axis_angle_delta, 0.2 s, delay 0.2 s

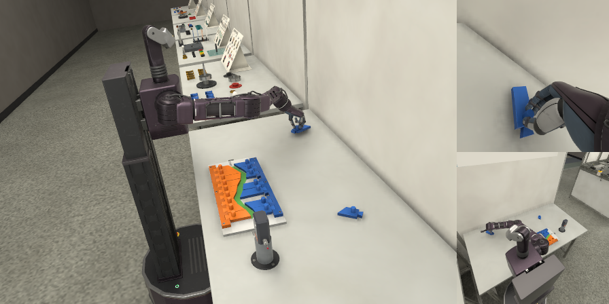R 629 74 31, 0 0 -100, 99 -17 0, 9, tips 13 28 104, 20 50 105, 6 50 105, -8 34 51, -17 33 46. Base. Camera 154 -1424 773, 8 88 -47, 98 -16 -13

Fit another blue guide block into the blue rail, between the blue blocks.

position: 0.0 -0.1 4.3; gripper: 0.0; thumb: 0.1 1.1 -0.3; index: -0.1 -0.6 -0.2; middle: -0.1 -0.5 -0.2; ring: 0.0 0.1 -0.3; little: 0.0 0.1 -0.3
base: 0.0 0.0 0.0
